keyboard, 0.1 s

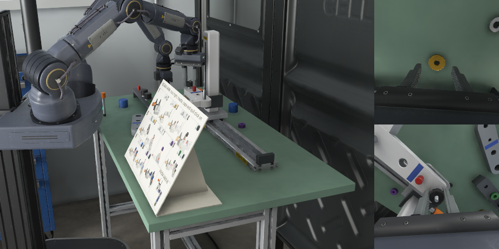R 3 481 1784, 0 100 0, -93 0 37, 28. L -114 615 2071, 0 100 0, 33 0 -94, 63. Base. Camera 664, -1 34 94, 100 2 0

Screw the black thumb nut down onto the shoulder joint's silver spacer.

R> z15
